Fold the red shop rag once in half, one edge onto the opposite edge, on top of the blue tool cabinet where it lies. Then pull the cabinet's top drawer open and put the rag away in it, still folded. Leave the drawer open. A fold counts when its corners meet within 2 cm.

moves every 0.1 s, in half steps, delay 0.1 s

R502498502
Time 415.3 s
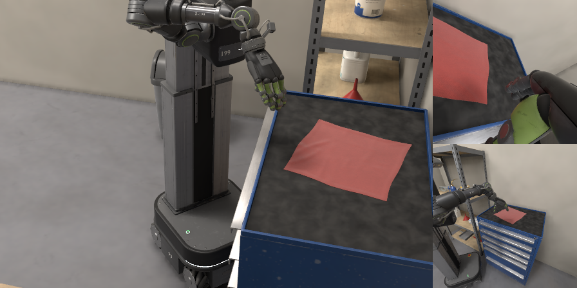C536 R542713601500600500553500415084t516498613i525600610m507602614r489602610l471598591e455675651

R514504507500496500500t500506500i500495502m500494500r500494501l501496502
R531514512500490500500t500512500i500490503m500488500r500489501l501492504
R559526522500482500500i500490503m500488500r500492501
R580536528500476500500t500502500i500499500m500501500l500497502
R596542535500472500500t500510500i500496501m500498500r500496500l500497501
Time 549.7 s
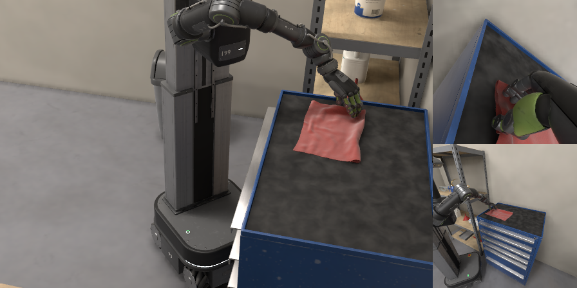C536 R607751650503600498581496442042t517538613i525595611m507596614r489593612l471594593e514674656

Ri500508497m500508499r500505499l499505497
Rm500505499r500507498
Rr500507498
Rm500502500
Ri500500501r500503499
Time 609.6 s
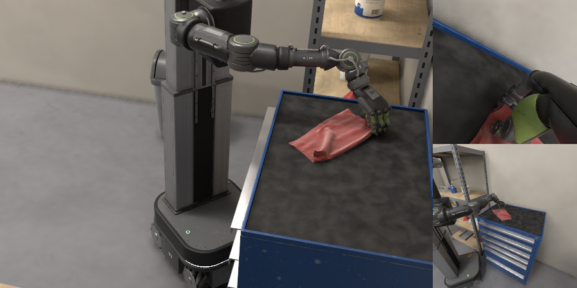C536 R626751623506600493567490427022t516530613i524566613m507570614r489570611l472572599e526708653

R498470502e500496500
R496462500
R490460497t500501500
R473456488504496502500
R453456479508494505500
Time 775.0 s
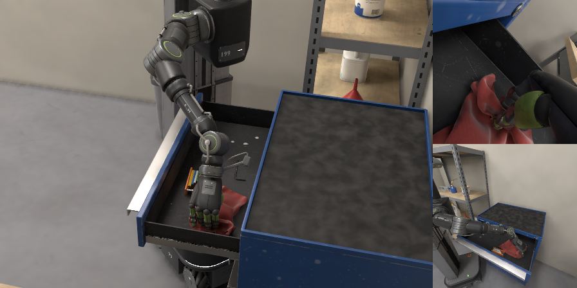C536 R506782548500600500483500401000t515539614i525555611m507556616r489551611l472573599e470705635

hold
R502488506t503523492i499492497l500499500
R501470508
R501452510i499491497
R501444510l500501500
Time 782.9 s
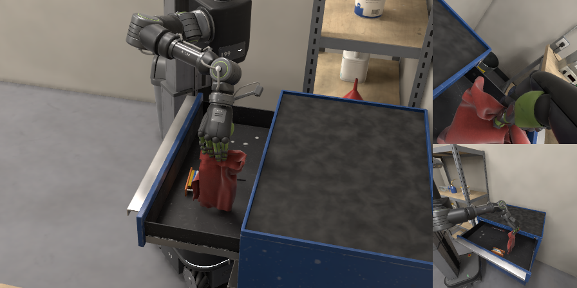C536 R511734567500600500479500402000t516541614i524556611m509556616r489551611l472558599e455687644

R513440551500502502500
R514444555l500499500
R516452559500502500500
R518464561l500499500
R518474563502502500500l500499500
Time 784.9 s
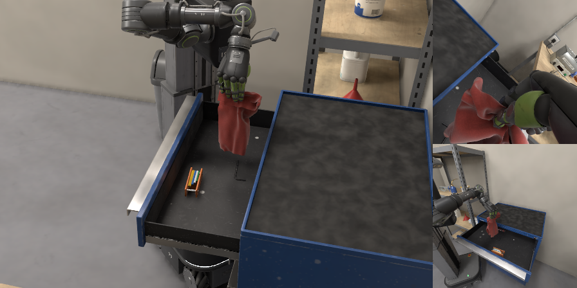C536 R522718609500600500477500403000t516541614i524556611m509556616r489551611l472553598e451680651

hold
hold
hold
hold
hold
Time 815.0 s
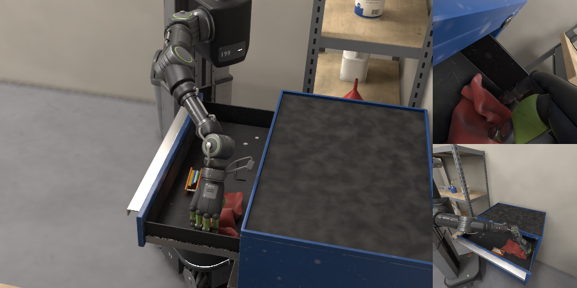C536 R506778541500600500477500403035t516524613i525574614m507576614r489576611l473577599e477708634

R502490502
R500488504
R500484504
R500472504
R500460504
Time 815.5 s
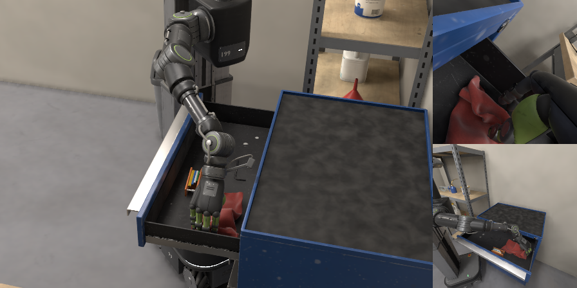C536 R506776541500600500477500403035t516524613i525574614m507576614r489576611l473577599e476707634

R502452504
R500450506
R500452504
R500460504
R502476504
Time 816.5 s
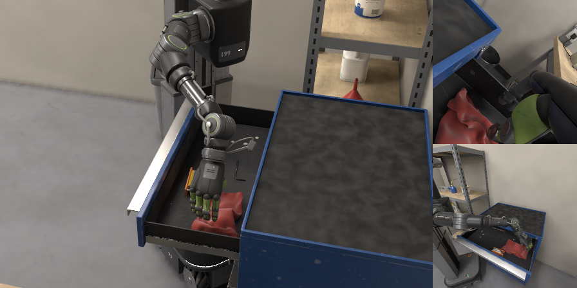C536 R506763542500600500477500403035t516524613i525574614m507576614r489576611l473577599e473700635

R496426526500494500500
R494416536500494500500e450468521
R484418553500490500500
R471434570500488500500
R456460583500484500500
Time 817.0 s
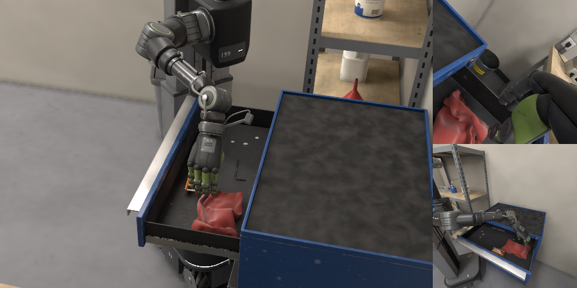C536 R503745552500600499484499401035t516524613i525574614m507576614r489576611l473577599e458692641

R447482593502484500500
R445496598502482500500
R447498601502482500500
R449498599502482500500
R449498599502482500500
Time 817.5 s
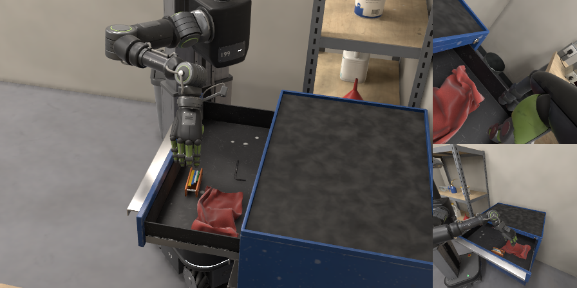C536 R490742574500600499498499400035t516524613i525574614m507576614r489576611l473577599e434706656

R447498597502482502500e455618573
R450498591504484502500
R457500573504486502500
R470500552502490502500
R486502529
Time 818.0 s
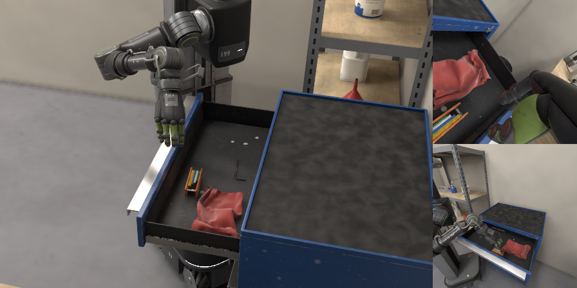C536 R480742594500600499511499401035t516524613i525574614m507576614r489576611l473577599e427729671

R495500512
hold
R500498500502500500500
hold
hold
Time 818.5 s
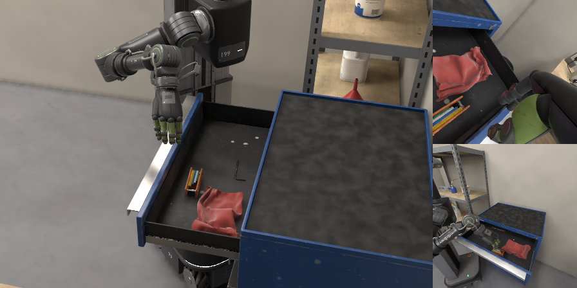C536 R479742595500600500511500401035t516524613i525574614m507576614r489576611l473577599e427730672

R494500496498494500500
R485502489496488498500
R471502480494478496500
R462502475494472496500
R456502471492466495500
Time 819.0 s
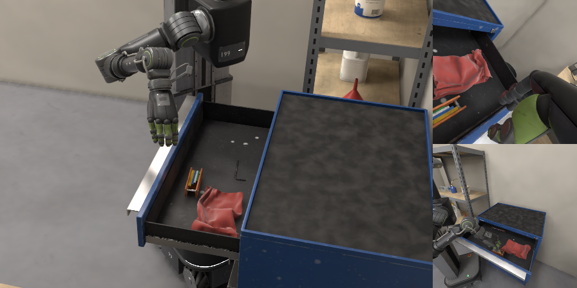C536 R474742591502600497524497403035t516524613i525574614m507576614r489576611l473577599e427733675

R454502469490466495500
R452502467490464493500e506516500
R450502466490464493500
R452504467490464493500
R452502467490466495500
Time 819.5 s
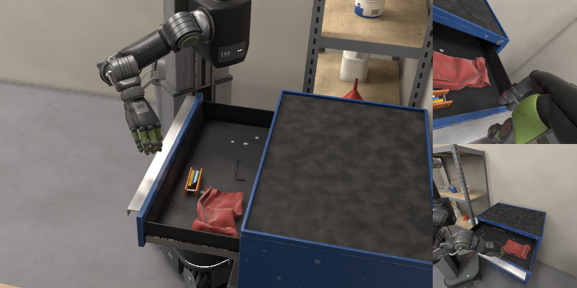C536 R462743583509599491551488415035t516524613i525574614m507576614r489576611l473577599e428735675

R452502469490464495500e497472480
R452502467490464495500e498464474
R452504467490464495500e500456468
R452504469490466495500e503448462
R456502471490468495500e505436458
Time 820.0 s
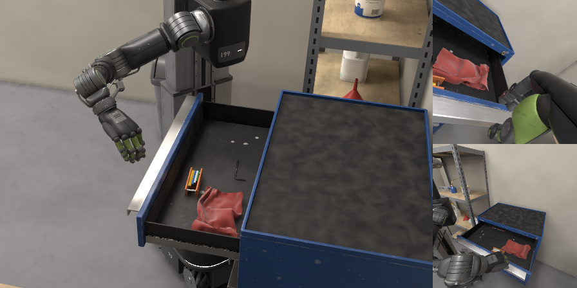C536 R450744575517598488573479435035t516524613i525574614m507576614r489576611l473577599e428726668

R460502473492470495500e513426455
R469500480494478498500
R477498484494486500500
R490498493496494500500
hold
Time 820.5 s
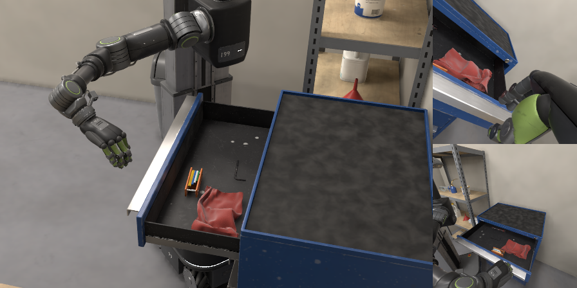C536 R443745570522597486583474450035t516524613i525574614m507576614r489576611l473577599e431713659

hold
hold
R502498502
R504498504
R515498509502506500500
R531498518502516500500
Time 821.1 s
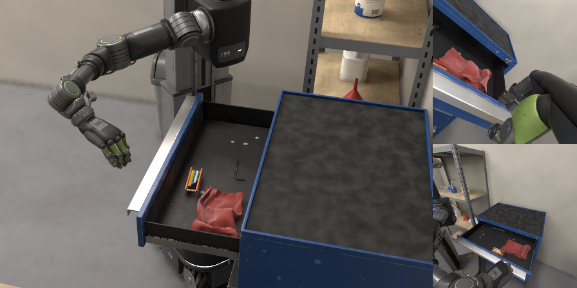C536 R444745570522597487582474449035t516524613i525574614m507576614r489576611l473577599e430715660

R546496527502526502500
R558494534502534502500
R565492539502538502500
R571492539504540502500
R573492539504540502500
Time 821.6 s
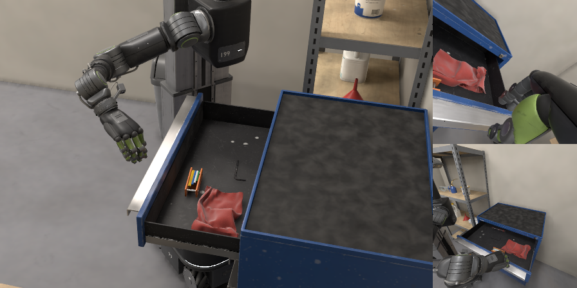C536 R457744578516597483565477427035t516524613i525574614m507576614r489576611l473577599e426730674

R575494539504540502500e496520536
R575494539504540502500e496514528
R573494539504540502500
R571496539504540502500
R569498539504542502500
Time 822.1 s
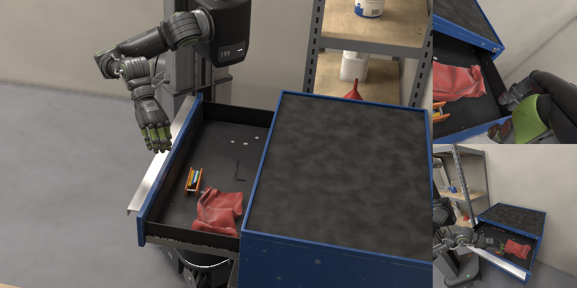C536 R474743587507598482537481409035t516524613i525574614m507576614r489576611l473577599e424731680

R565500541502542500500
R561504540500542500500
R555508540500540500500
R551510540498540500500
R547512539498540500500
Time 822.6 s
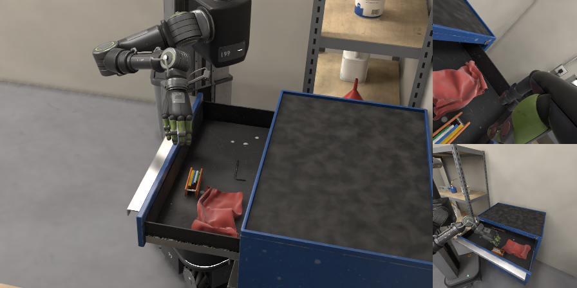C536 R488744596500598481504481402035t516524613i525574614m507576614r489576611l473577599e424726675

R545512539496542500500
R545514539496542500500
R545514541496542500500
R543516539498540502500
R540518537498540502500
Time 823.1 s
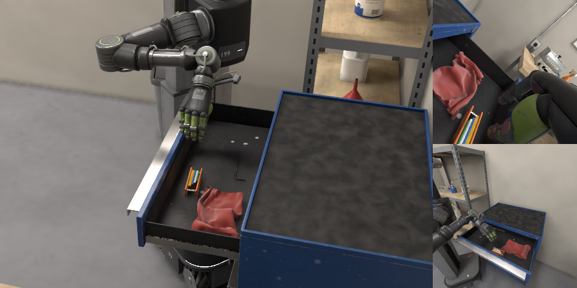C536 R498748606493597479470477407035t516524613i525574614m507576614r489576611l473577599e431711658

R532524532496534502500
R526528528496528502500
R518540523496518502500
R515550521494512502500
R511558519494506504500e544484473
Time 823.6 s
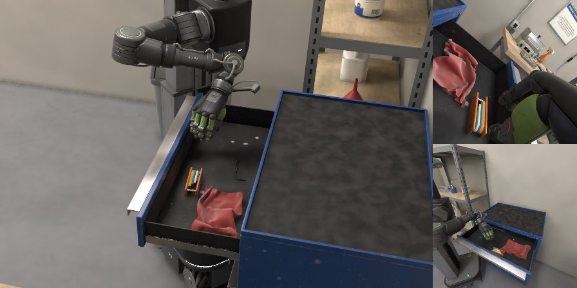C536 R503756612486596477452473416035t516524613i525574614m507576614r489576611l473577599e446701646

R509558517494506504500e548480473
R507558515494506504500e554480474
R507558515494506504500e560488472
R507552513496504504500e556498476
R505546510496504504500
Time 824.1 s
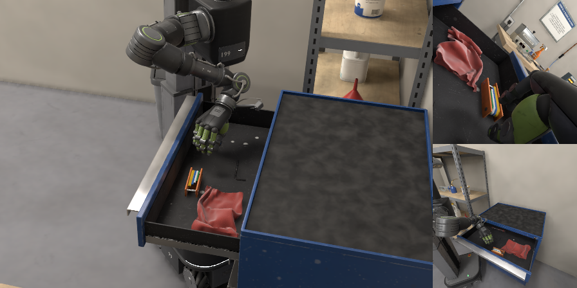C536 R505770615482594472449467420035t516524613i525574614m507576614r489576611l473577599e459697639

R504528506
R502510504
hold
hold
R499488492502492498500t500495500i500506500m500505500r500505500l499505499
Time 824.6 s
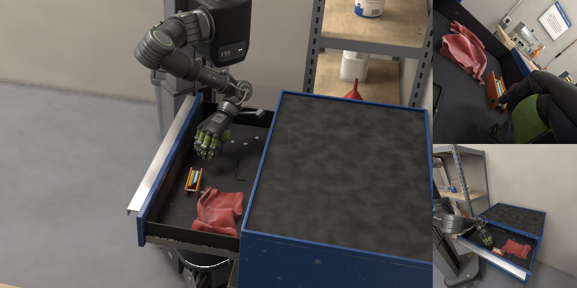C536 R505774616481594471449466421035t516524613i525574614m507576614r489576611l473577599e463698637

R497478482502484498500t500489500i500512499m500510500r500510500l500507498
R496470470504478498500t500484500i500516498m500515500r500515500l500510497
R494472468504476498500t500482500i500518497m500518500r500518500l500512496
R495480460502478498500t500486500m500514500r500511500
R493492455500482500500
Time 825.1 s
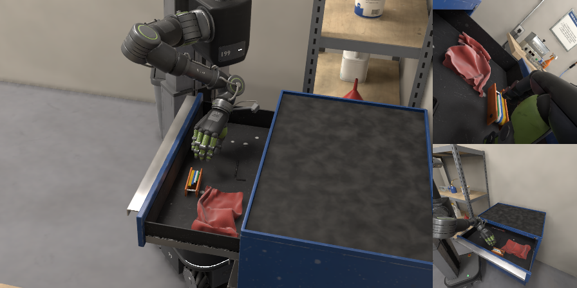C536 R504769609487595472462469413072t516506613i525592612m507595615r489596612l472589595e450697643

R491502449498484502500i500505499r500502500l499506497
R490506447496486502500r500502500
R490508447496488500500
R489510449496488500500
R491510449498488500500
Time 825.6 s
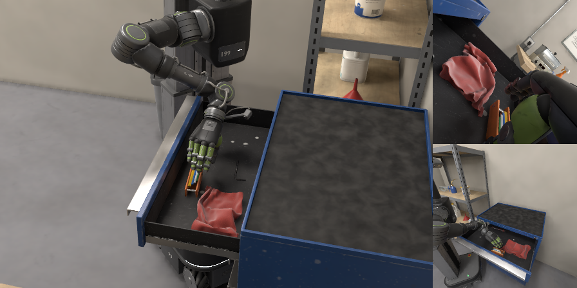C536 R502771596490594469472467410080t516502613i525597611m507598615r489598611l472593593e444699647

R491512451498488502500r500501500
R495514462498492500500
R496518476498496500500
R499522486
R501522490
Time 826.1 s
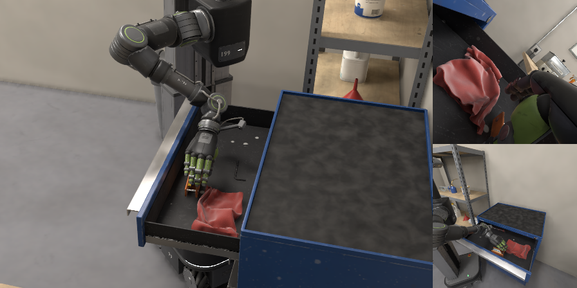C536 R500775587492594467478466409080t516502613i525597611m507598615r489599611l472593593e444700647

R503522490
R503518490
R503510488
R501502488
R501502486
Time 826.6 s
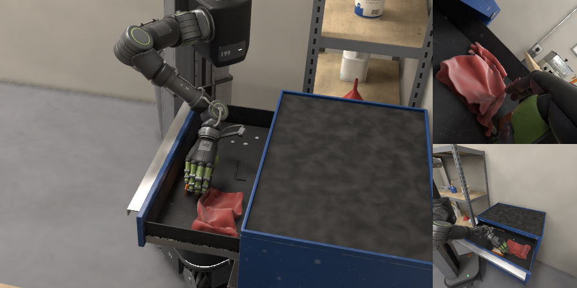C536 R500778584492594467478466408081t515501613i525597611m507598615r489599611l472593593e448700644

R501502484
R503502484
R501502484
R501502486t502503501
R501502486
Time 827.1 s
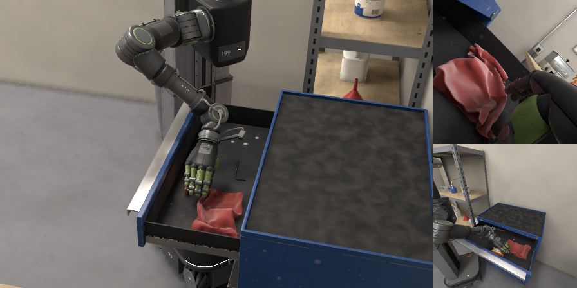C536 R500778581492594467478466408081t515500613i525597611m507598615r489599611l472593593e449699644

R501502486
R501502484
R501502484t501503500
R501502486t501503500
R501502492
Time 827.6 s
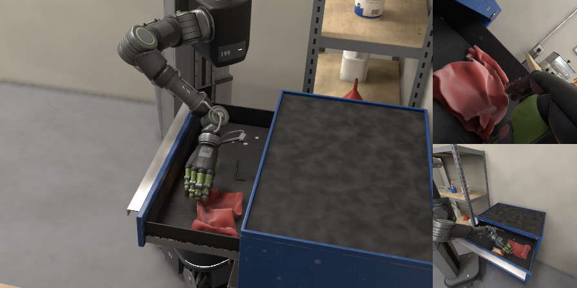C536 R501778577492594467478467408080t516502613i525597611m507598615r489599611l472593593e451699643

hold
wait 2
R502502496
R503502492
R501502490
R501502492
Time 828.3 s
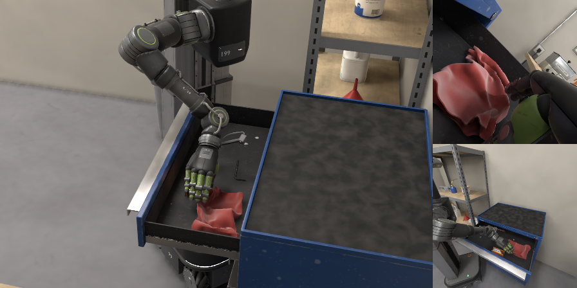C536 R501778575492594467478466408079t516503613i525597611m507598615r489599611l472593593e452699642

R500502494
R500502500t500501500
R499500508e492508503
R499500516
R500498526
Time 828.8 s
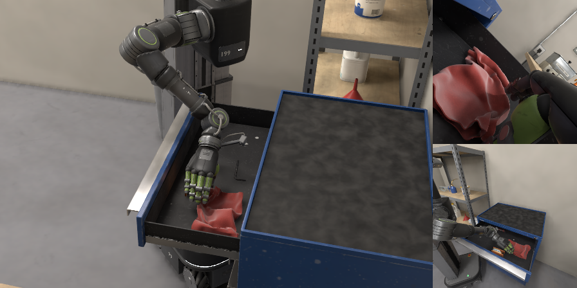C536 R501778575492594467478466408078t517504613i525597611m507598615r489599611l472593593e451700643

R500496532
R501494540t499498500
R501490542
R503486546
R501484544t500499500
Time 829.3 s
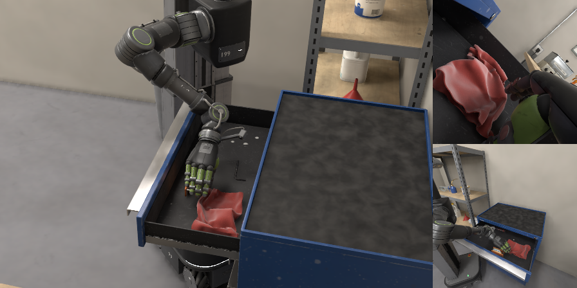C536 R501777583492594467478466409079t516503613i525597611m507598615r489599611l472593593e447700645

R503486540
R504488532
R503494520
R501496508
hold
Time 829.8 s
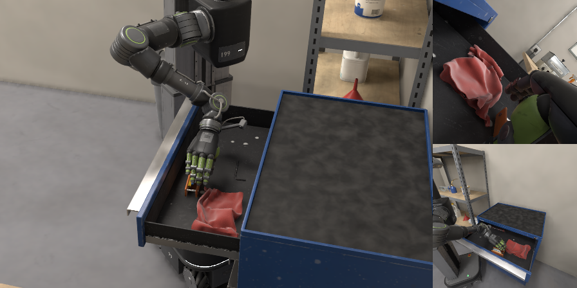C536 R501775591492594467478466409080t516502613i525597611m507598615r489599611l472593593e444701647

hold
hold
hold
R502500500
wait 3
Rt500499500i500494502m500494500r499507497l499505497
Ri501492502m500486501r498508497l497504498
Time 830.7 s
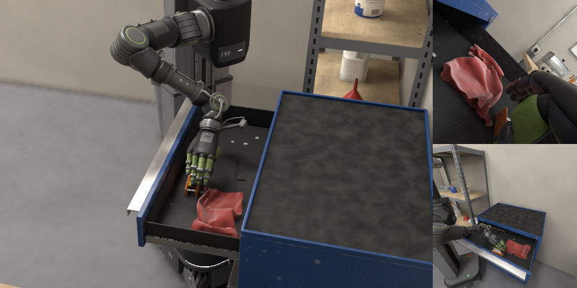C536 R501775591492594467478466409080t516502613i525597611m507598615r489599611l472593593e444701647

Ri503492502r496506497l495504498
Ri503492502m501492502r496507497l494504498
Ri502492501m501492501r497506497
Ri500491501m501492501r498508495l497504498
Ri500493501m500490500l498504497
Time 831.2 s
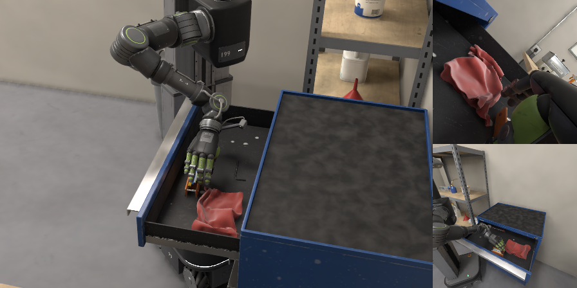C536 R501775591492594467478466409067t516501613i528584613m508583616r484610606l466597592e444701647

Ri499494501m499490500r499505497l498504497
Ri499493500m499490499r499506497l499504497
Ri499491500m499490499l499504497
Ri499493500m500490498r500505496l499504497
Ri499493500m500491498r500505496l499504497
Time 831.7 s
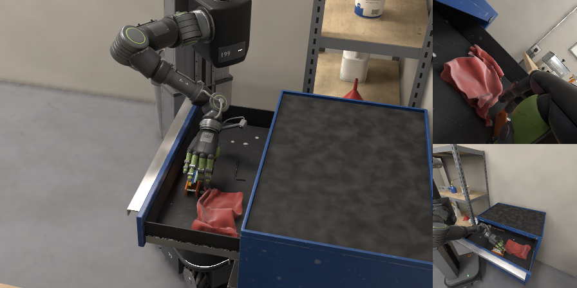C536 R501775591492594467478466409054t516501613i527574614m507568616r483616603l465600590e444701647

Ri499491499r500506495
R502498500502496500500i499491499r499508493l499504497
R502494496504490502500i499492499r499509493l498504497
R505490490508484503500r499509492
R507486484514476503500r499508492l499504497
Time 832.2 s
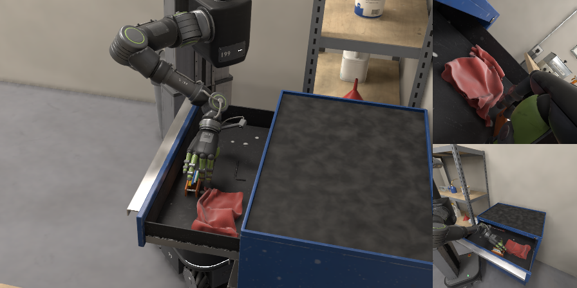C536 R501774590492595468482467407044t516501613i525562613m507561614r482626594l463604587e442701648

R509488483518472503500l499504497
R509490481518468505500l499503497
R509494483516468505500r500501498l499503497
R511496485512466505500l499503496
R509500489512464507500l499504495
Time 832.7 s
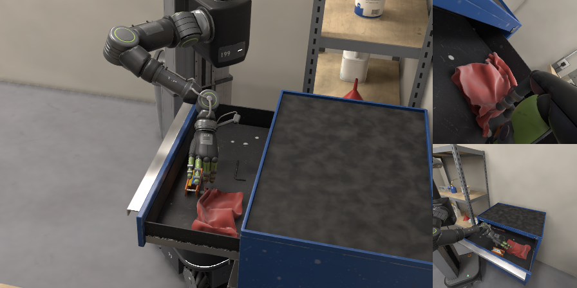C536 R503772586495598480507481402044t516501613i525561612m507561614r482632588l462608583e436705653

R507504490511464509500l498504495
R509504491511466509500
R509506489512466507500l499502498
R509506489512466507500
R509506491510468507500
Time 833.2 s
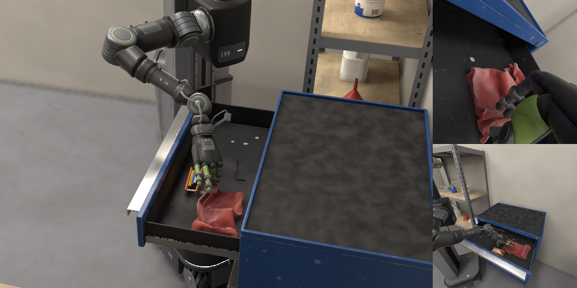C536 R505774583494599489536492407044t516501613i525561612m507561614r482632587l460613577e437703653

R509504493508472505500
R506504494506480504500
R502500496504488502500
hold
hold
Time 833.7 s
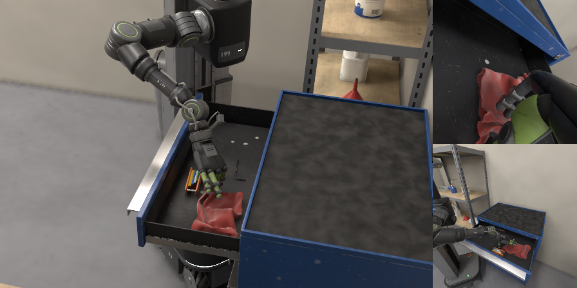C536 R506775581492599493553498415044t516501613i525561612m507561614r482632587l460613577e439699651

hold
R502506502
R502514502
R502520502
R502518500502500500500
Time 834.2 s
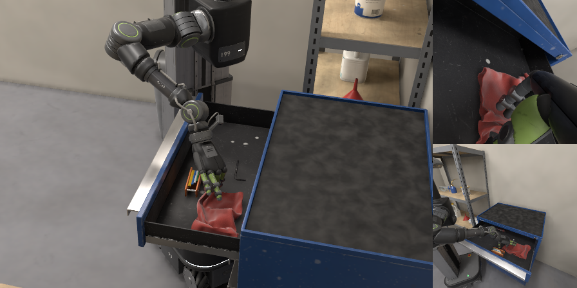C536 R506777581492599493553498415044t516501613i525561612m507561614r482632587l460613577e440699650

R502518500
R502518500
R500518502
R500516502
R500510502
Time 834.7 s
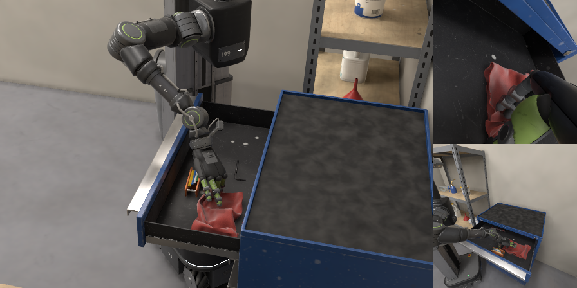C536 R506781581492599494553499415044t516501613i525561612m507561614r482632587l460613577e442699648

hold
hold
Rt500507500i500499500m500499501
Rt500520500
Rt499529500
R502502502t497519502
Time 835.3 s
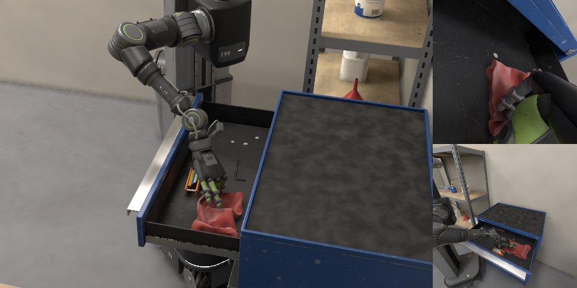C536 R506782581492599494553499415032t516511614i525560612m507559615r482632587l460613577e443699648

Rt500522499
Rt502524496
Rt504529493
Rt505528491
Rt506527488
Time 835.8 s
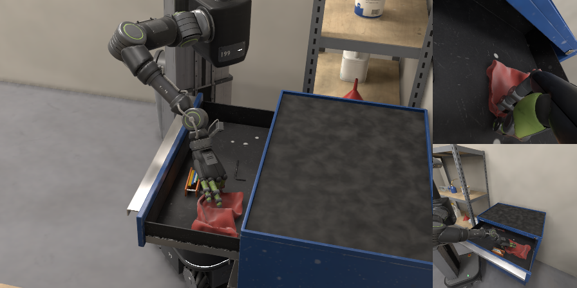C536 R506782581492599494553499415002t516542612i525560612m507559615r482632587l460613577e443699648

Rt507525488
Rt506523489
Rt505519491
Rt504517491
hold
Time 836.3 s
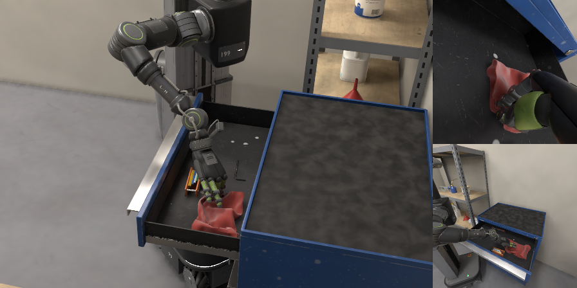C536 R506782581492599493553499415000t518550611i526565613m507563616r482632587l460613577e443699648

Rt503512494i499491498m499491496
Rt504516491i499492498m499489495
hold
Rm499489495
Ri498490497
Ri498489497
Rm500489495
Ri498488497
hold
Ri499489497
